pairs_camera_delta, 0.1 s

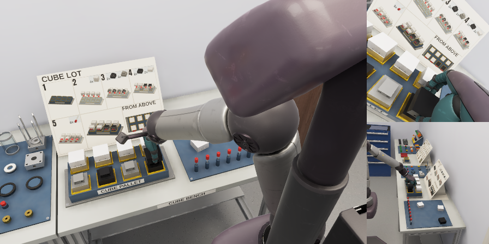R -99 99 945, 2 76 65, -30 -62 73, 44, tips 15 17 124, 23 75 125, 6 76 125, -10 43 56, -22 42 51. Base. Camera 1602, -2 -76 -65

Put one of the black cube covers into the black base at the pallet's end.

position x=+0 y=+8 z=+7 rotation rx=-0.3 ry=+0.1 rz=+0.6 grip=-15 thumb thumb_x=+2 thumb_y=+31 thumb_z=-9 index index_x=-1 index_y=-17 index_z=-3 middle middle_x=-1 middle_y=-17 middle_z=-5 ring ring_x=+0 ring_y=+0 ring_z=+0 little little_x=+0 little_y=+0 little_z=+0 | base forward=+0 left=+0 turn_left=+0.0
